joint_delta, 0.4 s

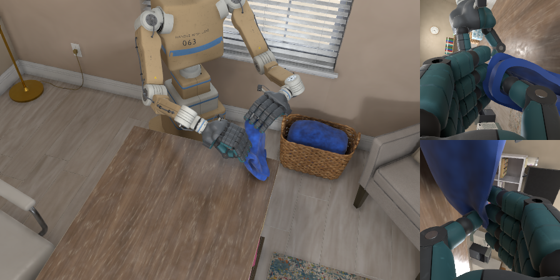R joints 53 24 68 62 -57 -40, 845 -153 939, 71 60 -36, 24 28 93, 1, tips 0 -25 177, 43 2 183, 14 2 183, -14 2 183, -43 2 183. L joints 55 13 65 82 -68 -45, 750 -34 958, 32 -93 -19, -29 10 -95, 3, tips 0 19 180, 43 -9 184, 14 -9 184, -14 -9 184, -43 -9 184. Torso joints 367. Camera 1728 -751 2145, -61 31 -73, 45 89 0

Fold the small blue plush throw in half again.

R480525510546482481499t500517494i500491495m500491495r500491495l500491495 L482477534468495466497t500487495i500506497m500506497r500506497l500506497
